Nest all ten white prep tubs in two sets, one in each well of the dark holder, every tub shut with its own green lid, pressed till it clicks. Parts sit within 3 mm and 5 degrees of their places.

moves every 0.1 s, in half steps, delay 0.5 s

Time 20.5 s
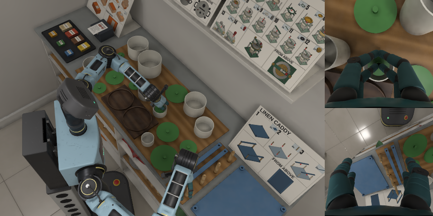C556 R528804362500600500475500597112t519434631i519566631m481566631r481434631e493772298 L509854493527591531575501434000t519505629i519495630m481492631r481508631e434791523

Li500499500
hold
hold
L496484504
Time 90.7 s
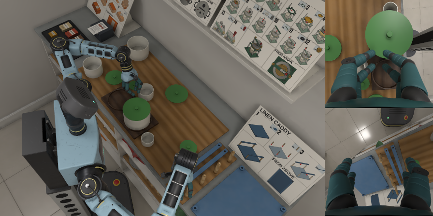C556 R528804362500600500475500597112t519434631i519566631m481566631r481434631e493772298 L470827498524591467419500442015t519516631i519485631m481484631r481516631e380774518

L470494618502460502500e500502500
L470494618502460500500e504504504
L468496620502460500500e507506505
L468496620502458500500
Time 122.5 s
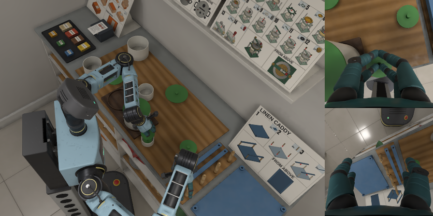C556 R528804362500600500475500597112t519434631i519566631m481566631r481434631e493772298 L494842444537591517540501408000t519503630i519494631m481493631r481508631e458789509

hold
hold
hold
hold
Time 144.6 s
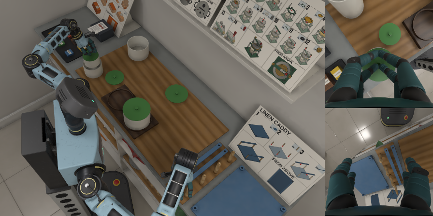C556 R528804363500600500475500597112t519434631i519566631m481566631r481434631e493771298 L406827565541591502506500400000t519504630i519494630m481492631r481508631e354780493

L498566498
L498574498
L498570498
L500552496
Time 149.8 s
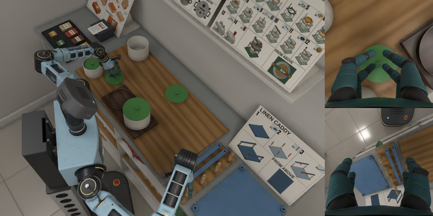C556 R528804363500600500475500597112t519434631i519566631m481566631r481434631e493772298 L440858552540591502506500400014t519515631i519485631m481484631r481516631e362784504

hold
Lt500495500i500505500m500506500r500495500
hold
Lt500495500i500505500m500506500r500494500
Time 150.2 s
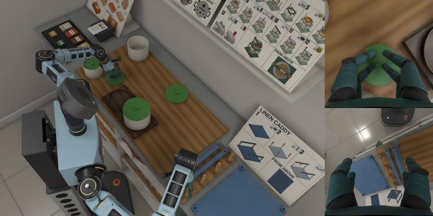C556 R528804363500600500475500597112t519434631i519566631m481566631r481434631e493772298 L440861552540591502506500400014t519515631i519485631m481484631r481516631e362785505

Lt500495500i500505500r500494500
Lt500495500i500505500m500501499r500499499
Lt500495500i500505500r500500499
Lt500499500i500501500m500504499r500496499
Lt500496497i500507496m500511496r500489496
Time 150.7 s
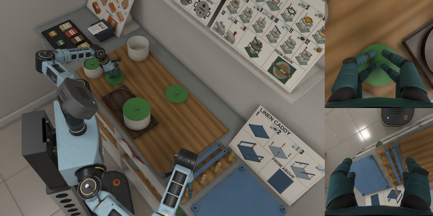C556 R528804363500600500475500597112t519434631i519566631m481566631r481434631e493772298 L440862552540591502506500400008t519512631i519488631m481488632r481513631e362785505

Lt500496497
Lt500494497i500509496m500511496r500488496
Lt500494498i500509496m500511496r500489496
Lt500493498i500510496m500512495r500487495
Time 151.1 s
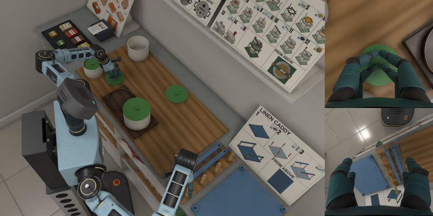C556 R528804363500600500475500597112t519434631i519566631m481566631r481434631e493772298 L440862552540591502506500400000t519506631i519492631m481488631r481512631e363784505

L498498500t500493497i500512495m500514494r500486494
L498486500t500492496i500513494m500515493r500485493
L498464500t500491496i500514493m500516492r500484492
L494430501t500491495i500515492m500518491r500483491
L486400501t500490495i500517491m500519490r500481490e480486478
L477384506t500489494i500518490m500520489r500480489e479488476
L463386512i500519490m500521489r500479489e479490476
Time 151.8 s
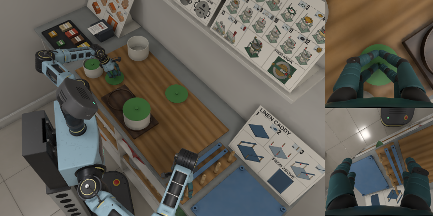C556 R528804362500600500475500597112t519434631i519566631m481566631r481434631e493772298 L440861552540592502506500400000t519505631i519494630m481492631r481508631e363784505

L442410518t500488494i500520489m500522488r500478488e479492474
L422440526t500487493i500521488m500523487r500477487e479498472
L401474535t500486493i500522487m500524486r500476486e481506472
L390498540t500486492i500523486m500525485r500475485
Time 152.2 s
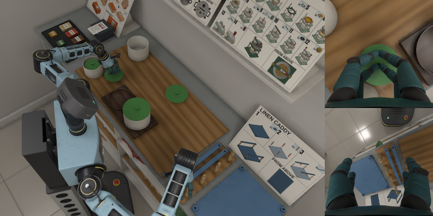C556 R528804363500600500475500597112t519434631i519566631m481566631r481434631e493772298 L439851553540591503506500400000t519505630i519494630m481492631r481508631e360782502

L388516540t500485492i500524485m500526484r500474484
L397526535t500484491i500525484m500528483r500472483
L426530526i500526483m500529482r500471482
L455530515t500483490i500527482m500530481r500470481
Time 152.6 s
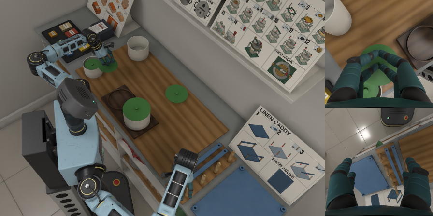C556 R528804363500600500475500597112t519434631i519566631m481566631r481434631e493771298 L430835556540591503506500400000t519505630i519494630m481492631r481508631e357781497

L481522506t500482489i500528481m500531480r500469480
L492510501m500531479r500468479
Lt500481489i500530480m500532478r500468478
Lt500480488i500531479m500533477r500467477
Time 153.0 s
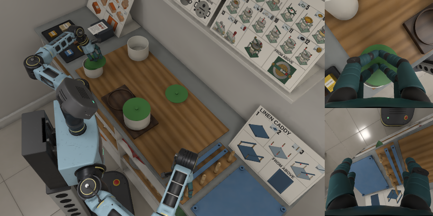C556 R528804363500600500475500597112t519434631i519566631m481566631r481434631e493771298 L411836563541591502506500400000t519504630i519494630m481492631r481508631e354783493

Lt500480487i500531477m500534475r500466475
Lt500479486i500532476m500535474r500465474
L500502498i500533475m500536473r500464473
L500506498t500478486i500534474m500537472r500463472
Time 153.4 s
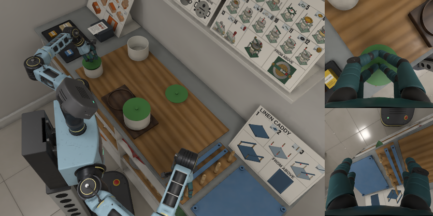C556 R528804363500600500475500597112t519434631i519566631m481566631r481434631e493771298 L406841565541591502506500400000t519504630i519494630m481492631r481508631e354784493

L500510498t500478485i500535473m500538471r500462471
L500514498t500477485i500535472m500538470r500462470
L500516498
L500516498
L500516498
L502518498
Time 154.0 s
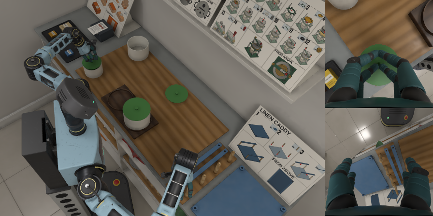C556 R528804363500600500475500597112t519434631i519566631m481566631r481434631e493771298 L406841565540591502506500400000t519504629i519494630m481492631r481508631e354784493

hold
L502518500
hold
hold
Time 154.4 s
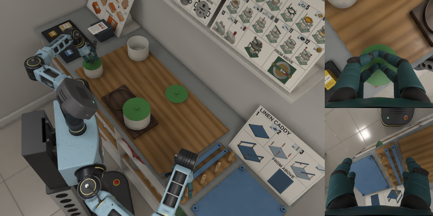C556 R528804362500600500475500597112t519434631i519566631m481566631r481434631e493771298 L406843565540591503506500400000t519504629i519494630m481492631r481508631e354784494

L500508500e500514498
L500500500e497506494
L500496500e497506494
L502492500
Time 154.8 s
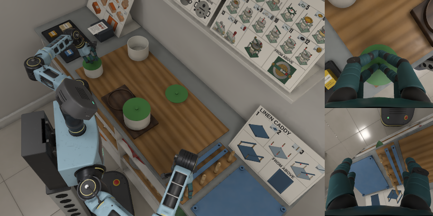C556 R528804362500600500475500597112t519434631i519566631m481566631r481434631e493771298 L406843565540592503506501400000t519504629i519494630m481492631r481508631e354784494

L502484500
L504474500500498498500
L513458505500494500500
L526444513500490500500
L547438527500482500500
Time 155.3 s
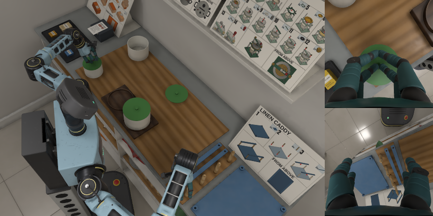C556 R528804363500600500475500597112t519434631i519566631m481566631r481434631e493772298 L406843565540592503506500400000t519504629i519494630m481492631r481508631e354785493

L564438539502476500500
L580440550502470500500
L586440553502468500500e548482559
L588442555500466498500
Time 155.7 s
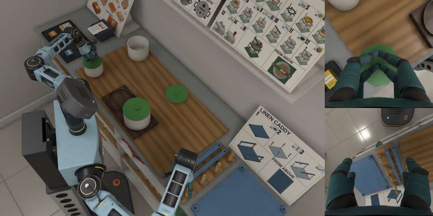C556 R528804363500600500475500597112t519434631i519566631m481566631r481434631e493771298 L407840565540591503507500400000t519504629i519494630m481492631r481508631e354784494

L590444555502466498500
L590446555502466500500
L590448555502466500500
L592456557502464500500
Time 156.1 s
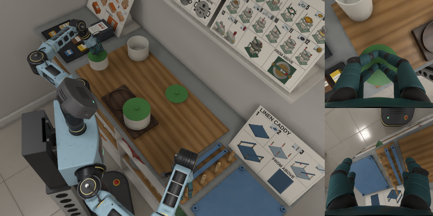C556 R528804363500600500475500597112t519434631i519566631m481566631r481434631e493771298 L417830572539592508520500402000t519504629i519494630m481492631r481508631e359780500

L595466558502462500500
L595480560502462500500
L595492560502462500500
L595502560504462500500
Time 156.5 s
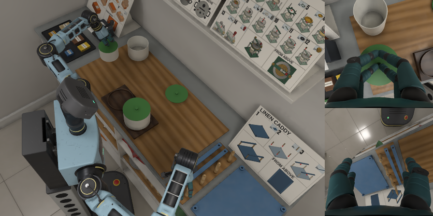C556 R528804363500600500475500597112t519434631i519566631m481566631r481434631e493771298 L433820583537591515539500408000t519504629i519494630m481492631r481508631e369777511

L593506559504464500500
L582508550504468500500
L567506541502472500500
L547504527502480500500
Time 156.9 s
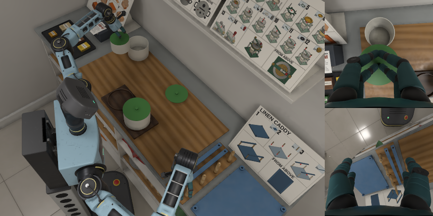C556 R528804363500600500475500597112t519434631i519566631m481566631r481434631e493771298 L449814593533592523558499419000t519504629i519494630m481492631r481508631e385776521

L530500517502486502500
L513498507
L502496502
hold
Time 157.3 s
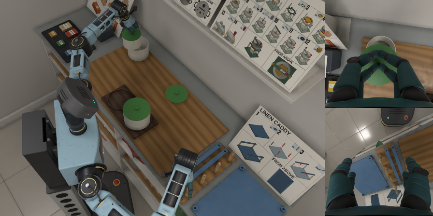C556 R528804363500600500475500597112t519434631i519566631m481566631r481434631e493772298 L465816604528592529574499433000t519504629i519494630m481492631r481508631e407780526

L498496498502500500500
hold
hold
hold
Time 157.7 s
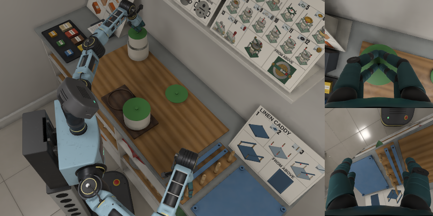C556 R528804363500600500475500597112t519434631i519566631m481566631r481434631e493771298 L472817609524592532580499440000t519504629i519494630m481492631r481508631e420781526

L495504494
L493518493
L493540495
L493558495
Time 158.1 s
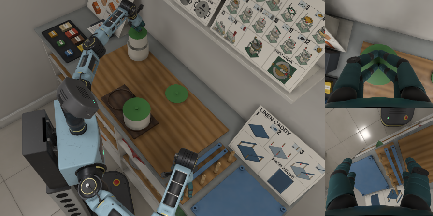C556 R528804363500600500475500597112t519434631i519566631m481566631r481434631e493771298 L472817609524591533580500440000t519504629i519494630m481492631r481508631e420781526

L496572496
L498576496
L498570496
L498560496
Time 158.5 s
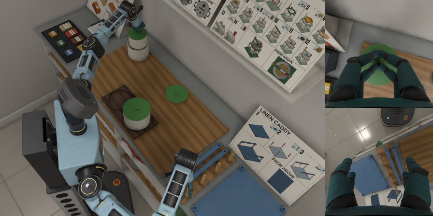C556 R528804363500600500475500597112t519434631i519566631m481566631r481434631e493771298 L472819609524591533580500440000t519504629i519494630m481492631r481508631e419781526

L495542494
L497528494
hold
L498502496
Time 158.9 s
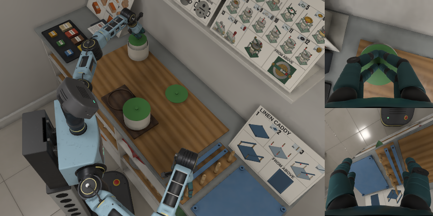C556 R528804363500600500475500597112t519434631i519566631m481566631r481434631e493772298 L472833609524591533580500440000t519504629i519494630m481492631r481508631e416784527

hold
hold
hold
L502498496
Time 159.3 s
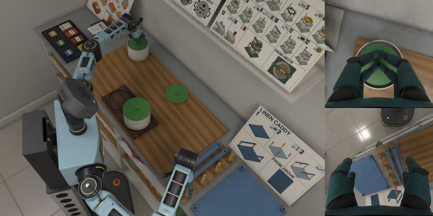C556 R528804363500600500475500597112t519434631i519566631m481566631r481434631e493772298 L472841609524591533580500440000t519504629i519494630m481492631r481508631e416787526

L504502496
L504506496
L500506496t500478485i500535473m500538471r500462471
Lt500485490i500526481m500529480r500471480
L496500496t500500498i500507495m500510494r500490494
Lt500510501i500492500m500494499r500506499
